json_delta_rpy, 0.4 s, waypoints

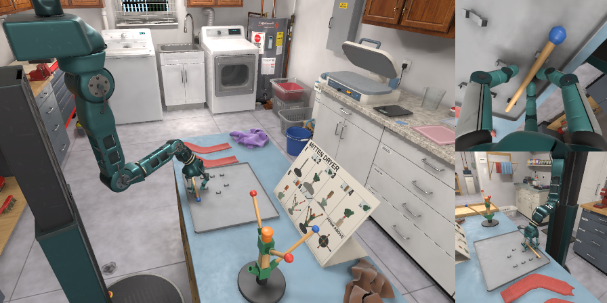R 407 61 23, 0 0 -100, -96 29 0, 30, tips 0 -34 153, 16 9 152, -15 9 153. Base. Camera 7 -872 834, 45 73 -52, 85 -52 1

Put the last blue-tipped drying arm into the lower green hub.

{"arm": {"position": {"x": 0.2, "y": 0.0, "z": 0.2}, "grip": 0.17, "thumb": {"thumb_x": 0.0, "thumb_y": 7.9, "thumb_z": 2.6}, "index": {"index_x": -0.1, "index_y": -0.1, "index_z": 0.0}, "middle": {"middle_x": 0.4, "middle_y": 0.0, "middle_z": -0.1}}}
